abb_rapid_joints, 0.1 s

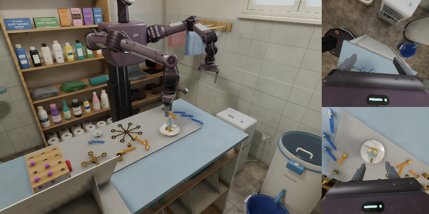R joints 100 3 -121 57 -70 25 112, 593 -50 969, -1 -1 -100, 57 -82 0, 58. L joints 121 61 -129 93 -78 14 49, 490 391 1024, 0 0 -100, 94 34 0, 110. Torso joints 790. Base. Camera 1290 -660 1521, -68 54 -49, 62 79 1
T_ROB_R: MoveAbsJ [100.0,2.8,-120.7,57.4,-69.7,24.8,111.5], vmax, fine, tool0;
T_ROB_R: g_MoveTo 58.3;
T_ROB_L: MoveAbsJ [120.8,60.6,-128.7,93.2,-77.6,13.7,49.2], vmax, fine, tool0;
T_ROB_L: g_MoveTo 110.0;
Set_torso [789.6];
Set_base [0.0,0.0,0.0];

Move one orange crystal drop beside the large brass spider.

T_ROB_R: MoveAbsJ [99.4,5.7,-122.2,54.9,-73.1,27.5,109.7], vmax, fine, tool0;
T_ROB_R: g_MoveTo 21.3;
T_ROB_L: MoveAbsJ [120.7,60.3,-128.7,93.0,-77.6,13.8,49.2], vmax, fine, tool0;
